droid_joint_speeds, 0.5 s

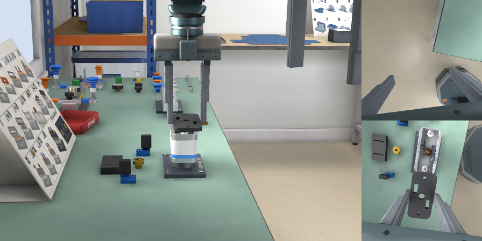R joints 93 9 -96 77 -86 85 -2, 659 21 146, -1 0 -100, -94 35 1, 55. L joints 89 52 -64 90 89 -115 37, 622 404 307, 0 0 -100, 0 -100 0, 128. Torso joints 681. Base. Camera 1125 1062 439, -39 -89 -26, -92 40 1

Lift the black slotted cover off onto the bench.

[-0.26, -0.19, -0.11, -0.32, -0.16, -0.20, -0.09, 0.61, 0.00, 0.00, 0.00, 0.00, 0.00, 0.00, 0.00, 0.00, 0.000, 0.000, 0.000, 0.000]
